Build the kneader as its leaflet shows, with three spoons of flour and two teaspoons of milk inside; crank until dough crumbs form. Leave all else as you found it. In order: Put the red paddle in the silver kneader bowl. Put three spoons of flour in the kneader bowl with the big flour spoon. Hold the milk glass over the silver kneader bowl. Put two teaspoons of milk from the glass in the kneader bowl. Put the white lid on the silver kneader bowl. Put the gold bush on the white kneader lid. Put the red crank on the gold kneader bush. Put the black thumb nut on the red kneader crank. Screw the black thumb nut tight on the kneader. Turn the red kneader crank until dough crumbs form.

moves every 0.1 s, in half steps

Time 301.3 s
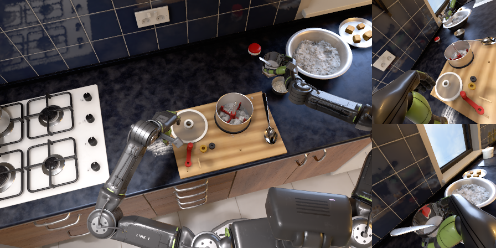C563 R574757447438552560569500572068t515509625i521595627m504588626r487587622l473590608e645724353 L474757372504600501461503408073t515497625i521409625m504409625r487409622l472407608e427742291

R502496499 L504498499500500500500
L503498498 B500501501
B501504507
B503509518
B506516531
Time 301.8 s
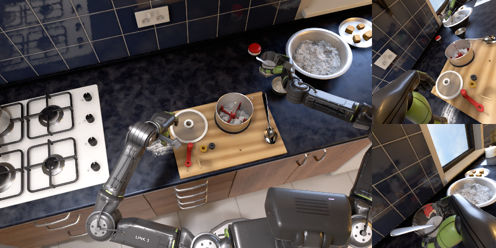C563 R569757447437551558567500574068t515509625i521595627m504588626r487587622l473590608e641724355 L470757370504600501463503407073t515497625i521409625m504409625r487409622l472407608e424742288

B507523543
B509528553
B510533562
B510536569
B510538573
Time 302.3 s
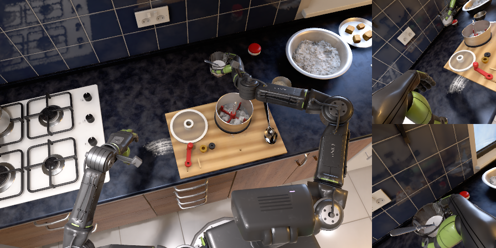C563 R513758448426552543550500587068t515509625i521595627m504588626r487587622l473590608e604724372 L433757351504600502483502401073t515497625i521409625m504409625r487409622l472407608e407742261

Rt503525497i499496501m501484498 B511539575
L502496496 B511539574
B511538571
B510535566
B509531559
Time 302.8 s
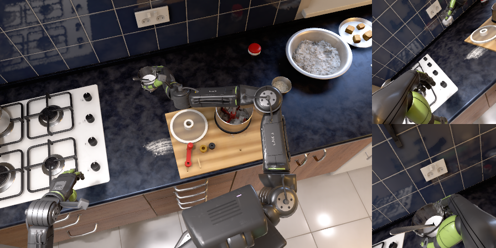C563 R444757429417552521525500597069t516508625i520597627m504588626r487587622l473590608e552723382 L393757315503600503511503401073t515497625i521409625m504409625r487409622l472407608e393742221

B508525549
B506520538
B504514526
Rt500525497m501485498 B502507513
hold
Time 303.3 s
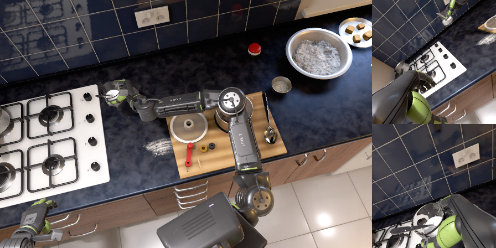C563 R414757414415552511512499599069t516508625i520597627m504588626r487587622l473590608e528724382 L378757294503600504524503403073t515497625i521409625m504409625r487409622l472407608e390742201

hold
hold
hold
hold
hold
